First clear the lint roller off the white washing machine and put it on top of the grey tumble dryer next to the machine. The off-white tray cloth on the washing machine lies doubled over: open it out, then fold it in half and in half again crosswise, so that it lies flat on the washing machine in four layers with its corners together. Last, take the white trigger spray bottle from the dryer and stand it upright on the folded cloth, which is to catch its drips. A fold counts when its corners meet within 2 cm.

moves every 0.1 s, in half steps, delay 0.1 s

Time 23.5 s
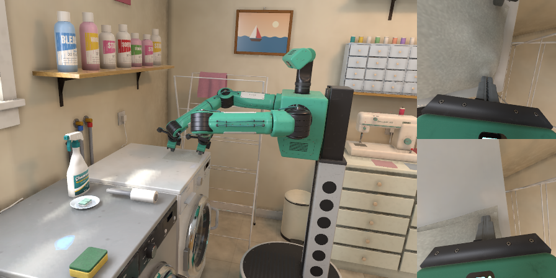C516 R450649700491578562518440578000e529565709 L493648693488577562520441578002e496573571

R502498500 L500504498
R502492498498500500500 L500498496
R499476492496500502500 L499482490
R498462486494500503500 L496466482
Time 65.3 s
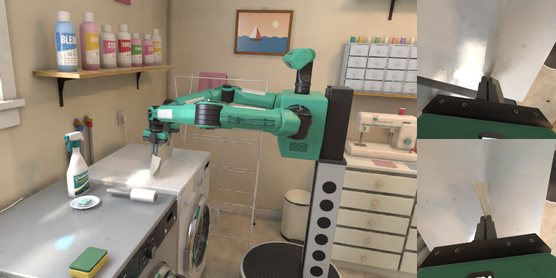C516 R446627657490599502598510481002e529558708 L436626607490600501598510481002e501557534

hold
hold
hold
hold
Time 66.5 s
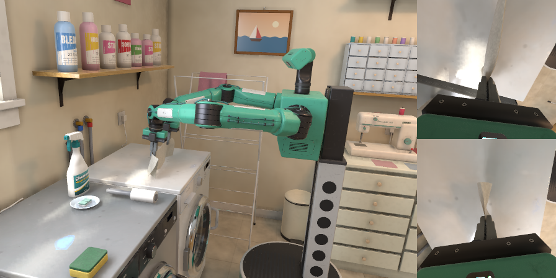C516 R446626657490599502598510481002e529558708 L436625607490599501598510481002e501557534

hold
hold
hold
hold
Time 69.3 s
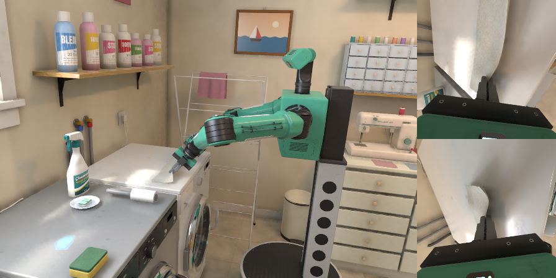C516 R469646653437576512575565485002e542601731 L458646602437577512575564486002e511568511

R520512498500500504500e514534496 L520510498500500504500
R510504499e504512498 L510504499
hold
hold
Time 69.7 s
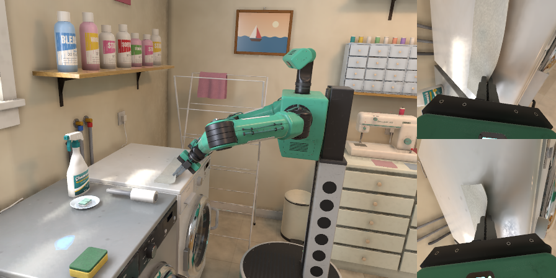C516 R472649652434574513573567485002e545609731 L462648601434574513573567486002e512570510

R498494502500500500513 L496492504500500502513
R494488503500500500528 L492488505500500502528
R490486503 L492486503
R496492500500500500500 L496490502
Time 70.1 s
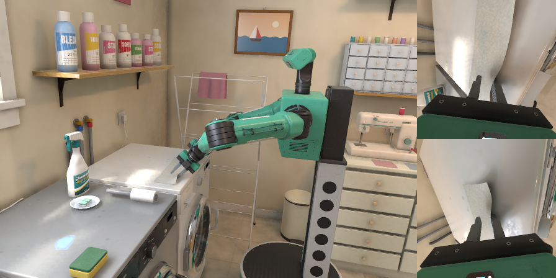C516 R471648652434574513573567485030e545607731 L461647602434574513573567486030e512570510

R500492500 L498490502
R508496501 L508496501
R518496500 L518496498
R526494497 L526494497
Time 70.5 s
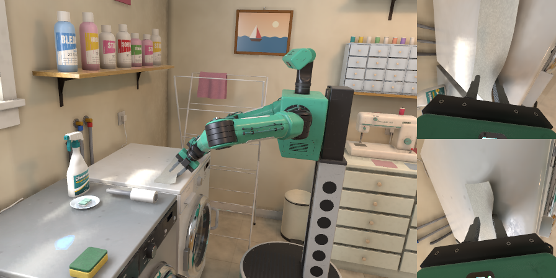C516 R471647652434574513573567485030e544607730 L461646602434574513573567486030e512569510

R538490494e508514501 L538490494
R546484493e510520501 L546482493
R534466500 L534464496
R513448513500500500503 L514448502500498498500
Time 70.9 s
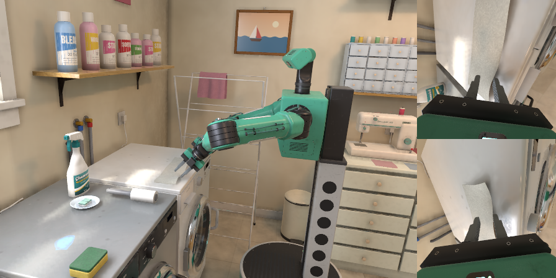C516 R478645651434574512573567485030e546610731 L468644600434574513573567486030e514569507

R494436533499498492500 L501448512502492496500e493470511
R480432555498498484507 L496458519505482491504e483470526
R463446570497496476500 L492472521507474487500e477484533
R452462580499494472506 L494484517509468487505e478496535
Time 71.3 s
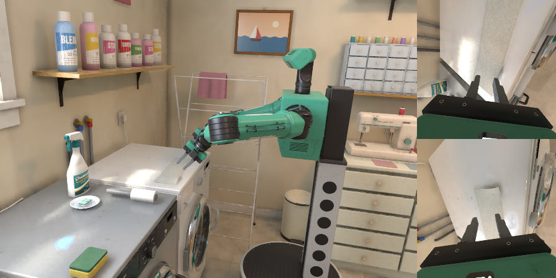C516 R478632657438578511577563486040e546603736 L469634602436576510576565493032e513563508

R447468582499494472500 L496494515511466487500e478500537
R447470582497496470506 L496494515510466485503
R449470582497496470500 L496496517510466485500
R449470582497494472506 L494498519510468485500
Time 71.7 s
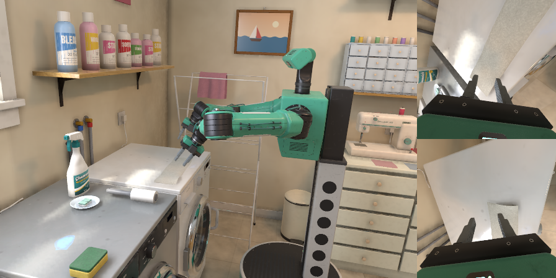C516 R466625675457590508589544488052e547594742 L468632605444583501581556517040e509562515

R450470578497494474500 L492498521510468485500
R454472571499496476500 L494500521508466485505
R464476558500496480500 L494500521508466485500
R476484539498498486500 L492498521511466487500
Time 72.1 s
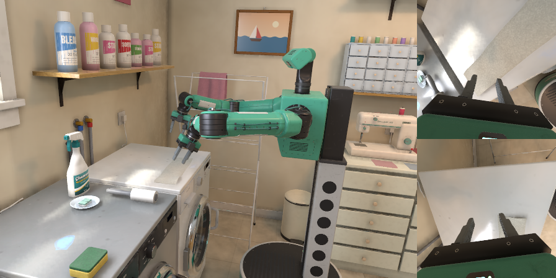C516 R455619692477597505597524492058e543586740 L466632610455589494580544541045e505564523

R490492521 L494498523511466487500e486502534
R499494506502500500503 L494500523510468485505
L494498523510468485500
L494498523511466487503
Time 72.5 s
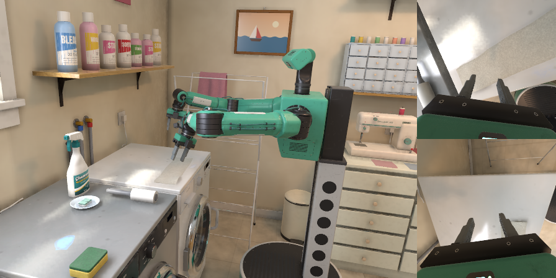C516 R451617698483598504598517493060e541583738 L464632615467594491571531564050e502565529

L494500521511466487500
L492500523510466485500
L492498523510468485500
L495498525511468487505
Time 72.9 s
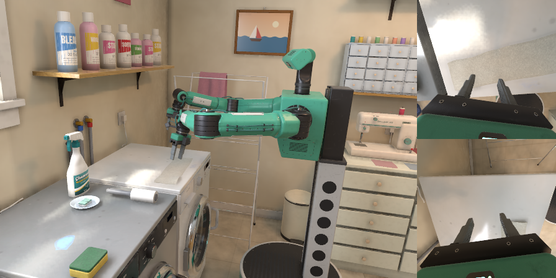C516 R451617697483598504598517493061e541583738 L462633620481598491554518582053e500567535

R504498500 L495498525511466487500
L492498523510468485500e493506525
L492500523510468485500e493508527
L494498523509470487500
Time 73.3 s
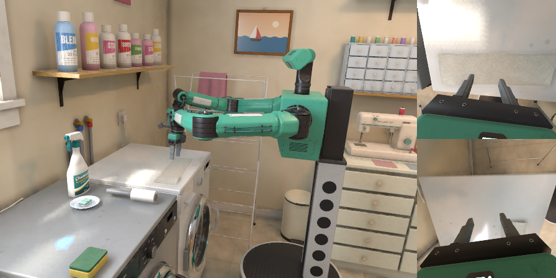C516 R451617697483598504598517493061e541582738 L460633625494600496533506594058e498569540

L498498514505482493500
L500496504502494500503
hold
hold
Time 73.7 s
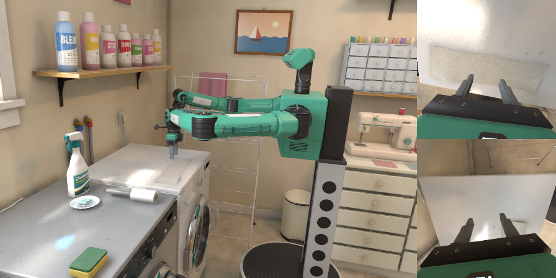C516 R451617698483598504598517493061e541582738 L459633628500600500519500598061e498571543

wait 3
L502498500
R502498498 L500498498
hold
hold
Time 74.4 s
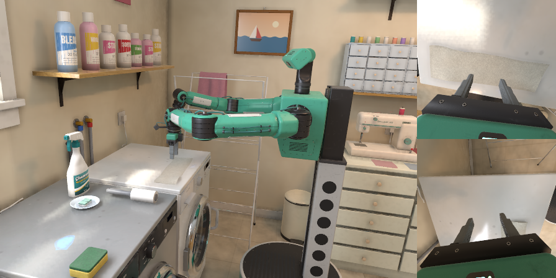C516 R451617697483598504598517493061e541582738 L459633628500600500519500598061e498571543

hold
L508520503500500500503
L511544507500498500505
L511554509
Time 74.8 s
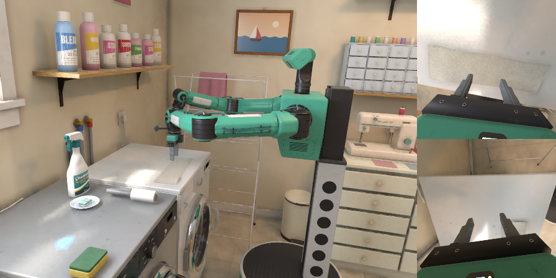C516 R451617697483598504598517493061e541582738 L460636628500600500519500598066e498572543

L511552507
L509544505
L506534501
L504528500
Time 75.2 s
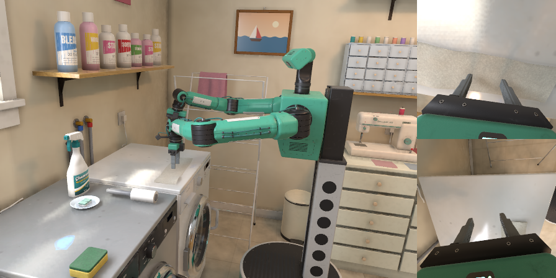C516 R451617697483598504598517493061e541582738 L461647630500600500518500598066e498578544

L502526500e499512510
L502514502e499504508
L502506500
hold
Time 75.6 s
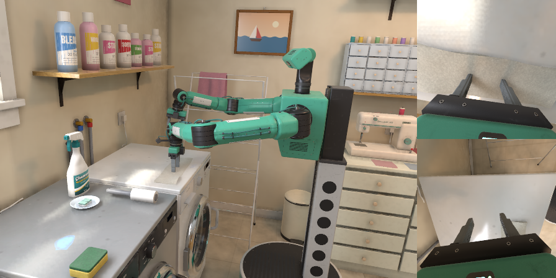C516 R451617697483598504598517493061e541582738 L461651630500600500518500598066e498580545

hold
L502506500500500500490
hold
hold
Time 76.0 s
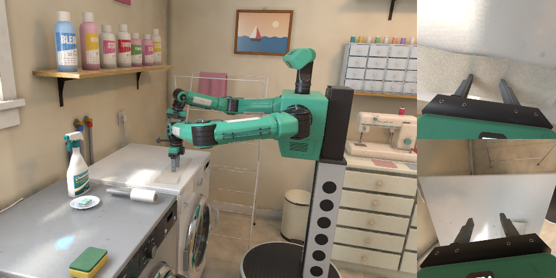C516 R451617697483598504598517493061e541582738 L461651630500600501518500598056e498580545

L504504498500500498497
hold
hold
L504506500498498500490
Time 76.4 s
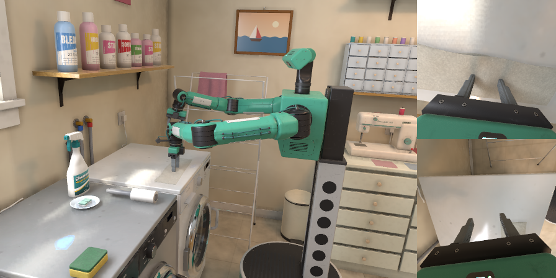C516 R451617697483598504598517493061e541582738 L461651630500600501518499598054e498580544

hold
L504504500500500498490
hold
L502504498500500500497
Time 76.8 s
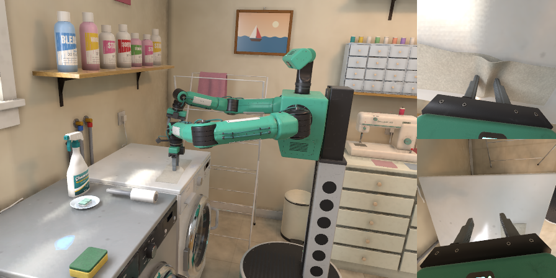C516 R451617697483598504598517493061e541582738 L461651630500600500518500598035e498580545

hold
hold
L502504500500500498490
hold
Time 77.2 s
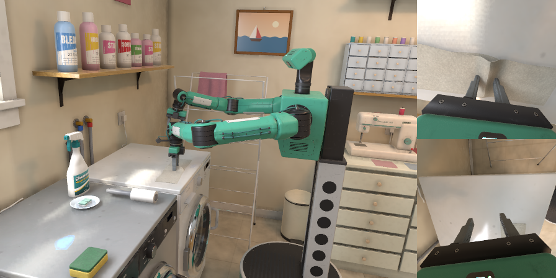C516 R451617697483598504598517493061e541582738 L461650630500600500518500598023e498580545

hold
L504504500500500500490
hold
L504504500500502500497
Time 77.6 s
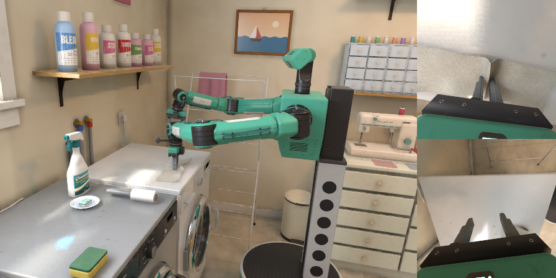C516 R451617697483598504598517493061e541582738 L461651630500600500518500598013e498580545

hold
hold
L502504500500500500495
L504502500500500500495
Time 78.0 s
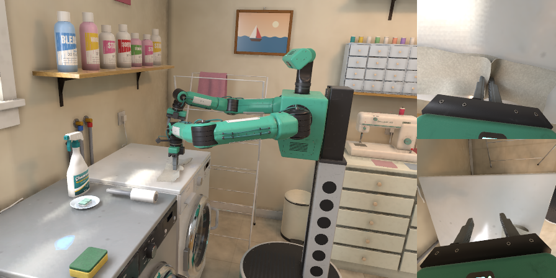C516 R451617697483598504598517493061e541582738 L461651630500600500518500598003e498580545

hold
hold
hold
hold
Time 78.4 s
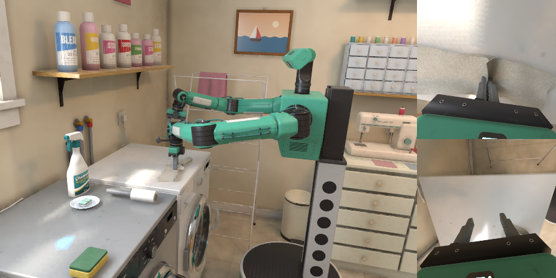C516 R451617697483598504598517493061e541582738 L461651630500600500518500598003e498580545

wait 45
L502502500
L502500500
L502498500
L502496500
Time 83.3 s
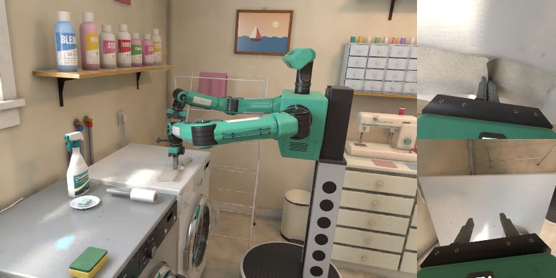C516 R451617697483598504598517493061e541582738 L461650630500600500518500598003e498580545

L502492500
L502488500
hold
hold
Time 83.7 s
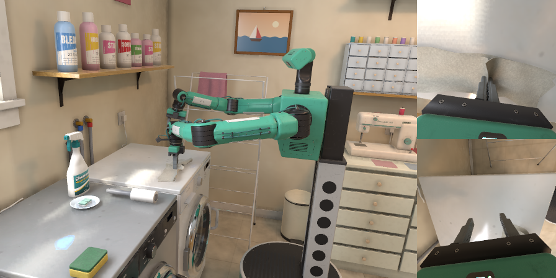C516 R451617697483598504598517493061e541582738 L461649630500600500518500598003e498579545

L502498500
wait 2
L502502500
L502508500
L502510500
L502506500500500500513
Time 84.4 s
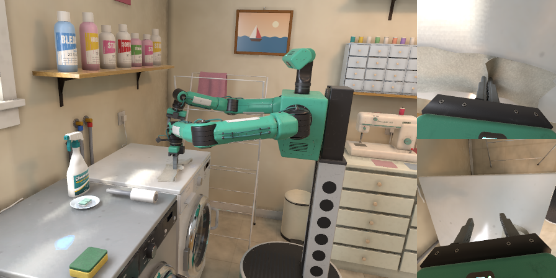C516 R451617697483598504598517493061e541582738 L461650630500600500518500598003e498580545

L504504500
L506504499500500500517
hold
L506504497500500500517
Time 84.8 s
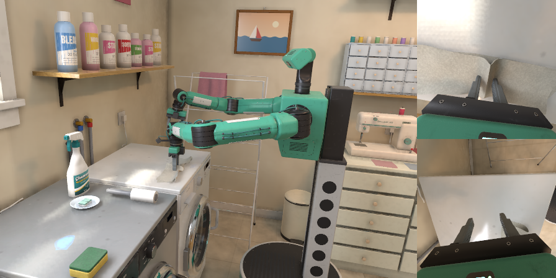C516 R451617697483598504598517493061e541582738 L462651630500600500518500598032e498580545

L508504497
L508504499500500498514
L508504499
L508504499500500500508
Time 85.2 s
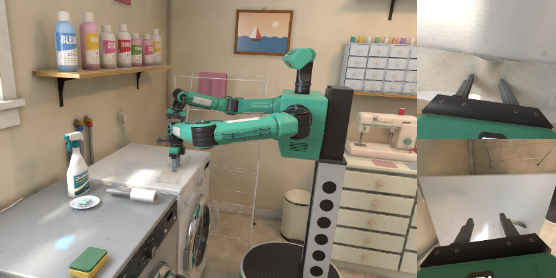C516 R451617697483598504598517493061e541582738 L462651630500600500518500598062e498580544

hold
L508502499
L508490497
L506476497500500498497
